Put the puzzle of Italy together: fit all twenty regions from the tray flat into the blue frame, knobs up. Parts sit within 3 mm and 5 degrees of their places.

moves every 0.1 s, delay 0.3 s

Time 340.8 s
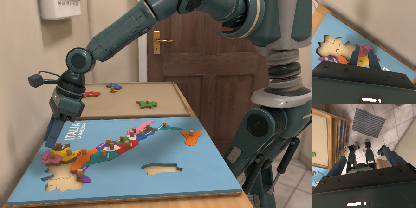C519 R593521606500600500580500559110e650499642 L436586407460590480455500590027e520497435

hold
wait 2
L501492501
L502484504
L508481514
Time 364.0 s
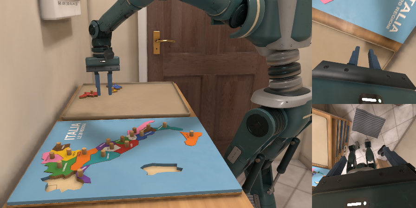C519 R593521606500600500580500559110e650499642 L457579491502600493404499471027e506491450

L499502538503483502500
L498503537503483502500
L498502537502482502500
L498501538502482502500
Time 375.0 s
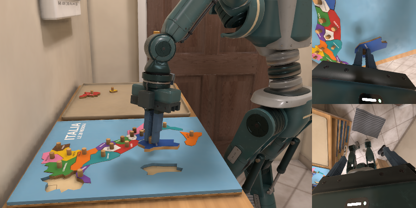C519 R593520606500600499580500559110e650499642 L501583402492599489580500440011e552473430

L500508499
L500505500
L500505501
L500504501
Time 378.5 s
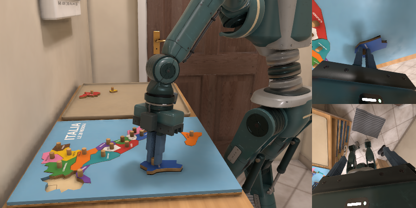C519 R593521606500600500580500559110e650499642 L502593397492599489580500440011e548480427

hold
hold
hold
hold
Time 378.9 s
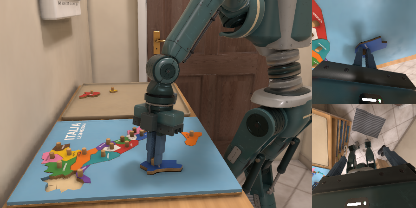C519 R593521606500600500580500559110e650499642 L502593398492599489581500441011e547480427

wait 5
L499500500
hold
hold
hold
L500501500
hold
L500501500
L500501500
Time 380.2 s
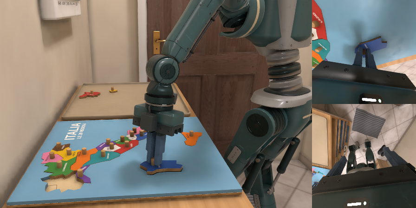C519 R593521606500600500580500559110e650499642 L502593398492599489581500441011e547480427

L500502501
hold
L499502500
L499502500
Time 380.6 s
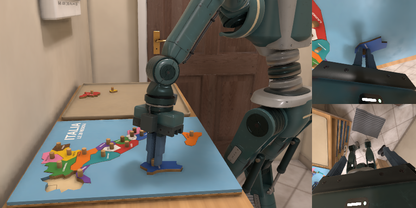C519 R593521606500600500580500559110e650499642 L502594398492599489581500441011e547481427

L499502500
L500500500
hold
hold
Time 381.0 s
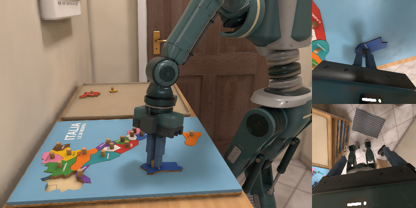C519 R593521606500600500580500559110e650499642 L502595398492599489581500441011e547481427

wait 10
L500501501
hold
hold
L500501500
L500502500
hold
hold
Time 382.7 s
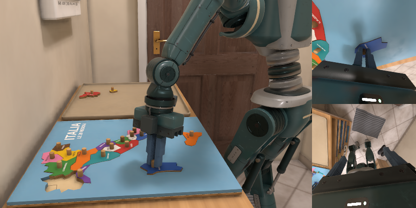C519 R593521606500600500580500559110e650499642 L502595398492599489581500441011e547481427

L500501500
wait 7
L500501500500500500514
L500501500500500500508
hold
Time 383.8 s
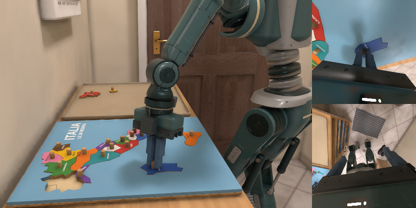C519 R593521606500600500580500559110e650499642 L502595398492599489581500441011e546482427

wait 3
L499499500
L499497500
L500494500
L501491500
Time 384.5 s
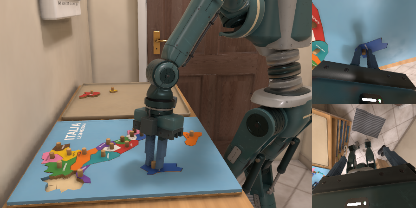C519 R593521606500600500580500559110e650499642 L501595398492599489581500441019e546482427

L501489500500500500504
L500488501
L500488501500500500507
L500490500
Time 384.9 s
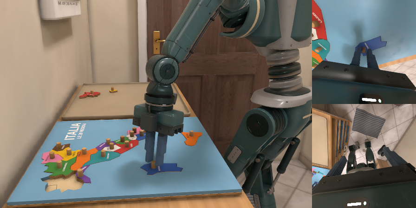C519 R593521606500600500580500559110e650499642 L502592398492599489581500441020e547479428

L500493500
hold
hold
hold
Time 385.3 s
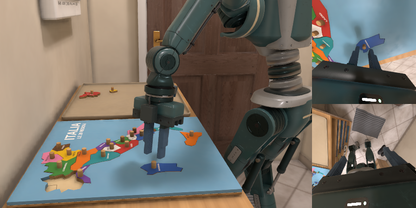C519 R593521606500600500580500559110e650499642 L502588398492599489581500441027e549477428

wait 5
Le505502498
Le512507494
Le519511491
Le521515491
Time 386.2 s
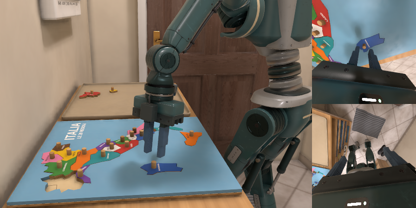C519 R593521606500600500580500559110e650499642 L502588398492599489581500441027e550477428

Le522517491
L499499500e521518492
L496495501e509507497
L490490503e494494503
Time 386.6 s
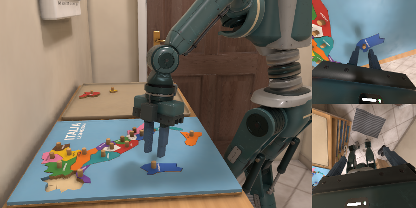C519 R593521606500600500580500559110e650499642 L502588398492599489581500441027e558483424

L482487510e479482508
L475486518e470478512
L471489527e468480514
L470492534e471487513
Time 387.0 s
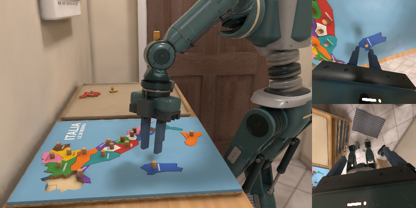C519 R593520606500600500580500559110e650499642 L497584400492599489581500441027e557482425

L470493537e474491512
L472495538e476493511
L473497539e476495511
L474499539e476498511
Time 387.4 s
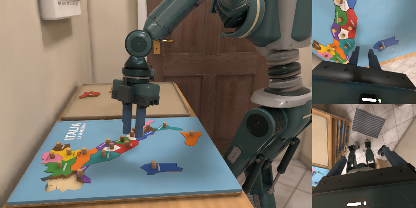C519 R593521606500600500580500559110e650499642 L485580413492599489581500441027e544475430

L475499540e477499511
L477499541e478500512
L478499542e478501512
L479499542e479504511
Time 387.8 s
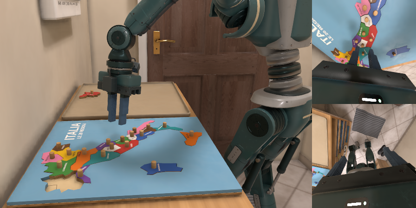C519 R593521606500600500580500559110e650499642 L474579429492599488581500441027e534474435

L479499543e479505510
L480500544e479508510
L480500544500499501500e479510511
L480500544e479513511
